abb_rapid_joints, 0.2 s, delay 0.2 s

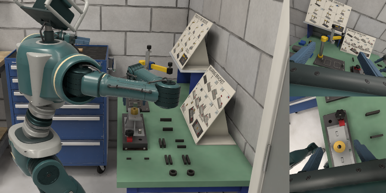R joints 85 49 -90 129 -107 62 24, 392 -71 158, 26 41 -88, 86 -51 1, 80. L joints -1 38 56 126 -84 77 -18, 386 400 357, 87 -48 -12, -47 -88 8, 110. Torso joints 412. Base. Camera -418 -1258 750, 55 75 -36, 82 -58 4
T_ROB_R: MoveAbsJ [85.1,48.6,-90.4,129.0,-107.0,62.3,24.3], vmax, fine, tool0;
T_ROB_R: g_MoveTo 79.9;
T_ROB_L: MoveAbsJ [-1.3,37.6,55.6,126.1,-84.4,76.9,-18.2], vmax, fine, tool0;
T_ROB_L: g_MoveTo 110.0;
Set_torso [412.2];
Set_base [0.0,0.0,0.0];

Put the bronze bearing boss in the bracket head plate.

T_ROB_R: MoveAbsJ [89.4,52.4,-86.3,135.1,-100.6,66.5,25.8], vmax, fine, tool0;
Set_base [0.0,-0.1,0.0];
